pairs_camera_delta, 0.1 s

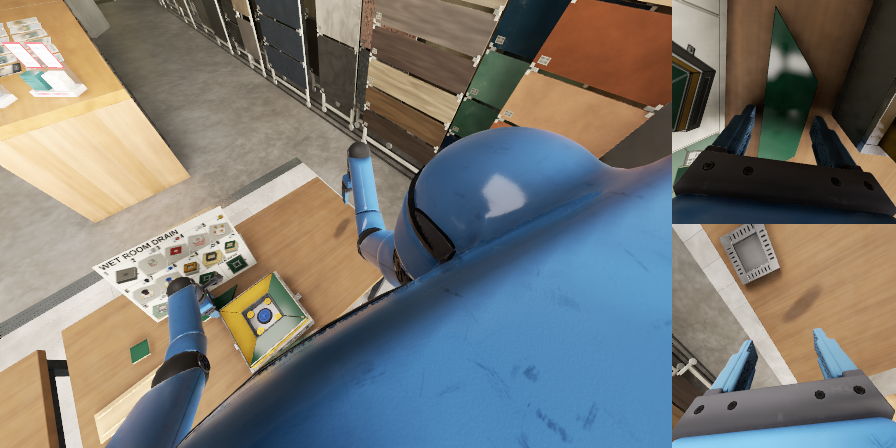R 76 -113 934, 0 55 84, -90 36 -23, 74. L -485 325 890, 0 55 84, 63 65 -42, 72. Base. Camera 941, 0 -54 -84

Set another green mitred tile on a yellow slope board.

R: position x=+0 y=+0 z=+0 | L: position x=+0 y=+0 z=-1 rotation rx=+0.0 ry=-0.1 rz=-0.2 | base forward=+0 left=+0 turn_left=+0.0
